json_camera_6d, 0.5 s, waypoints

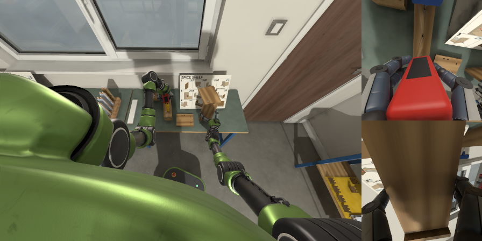R 218 -77 976, -33 -84 43, -94 29 -16, 116, tips 0 -69 146, 12 64 148, -12 64 147. L -116 -167 929, -1 40 92, 100 -8 4, 35, tips 0 26 144, 12 -28 147, -12 -25 146. Base. Camera 955, 0 -47 -88
{"right": {"position": [0.218, -0.077, 0.976], "rotation": [-0.010, 0.459, 0.888, -0.944, 0.289, -0.160], "gripper": 0.116, "thumb": [0.000, -0.069, 0.146], "index": [0.012, 0.064, 0.148], "middle": [-0.012, 0.064, 0.147]}, "left": {"position": [-0.116, -0.167, 0.929], "rotation": [-0.088, -0.914, 0.397, 0.996, -0.078, 0.040], "gripper": 0.035, "thumb": [0.000, 0.026, 0.144], "index": [0.012, -0.028, 0.147], "middle": [-0.012, -0.025, 0.146]}, "base": [0.000, 0.000, 0.000]}

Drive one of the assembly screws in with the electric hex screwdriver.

{"right": {"position": [0.218, -0.077, 0.976], "rotation": [-0.007, 0.458, 0.889, -0.944, 0.290, -0.157], "gripper": 0.101, "thumb": [0.000, -0.026, 0.150], "index": [0.012, 0.024, 0.149], "middle": [-0.012, 0.023, 0.149]}, "left": {"position": [-0.116, -0.158, 0.940], "rotation": [-0.088, -0.912, 0.400, 0.996, -0.078, 0.040], "gripper": 0.020, "thumb": [0.000, -0.013, 0.124], "index": [0.012, 0.006, 0.133], "middle": [-0.012, 0.006, 0.134]}, "base": [0.000, 0.000, 0.000]}
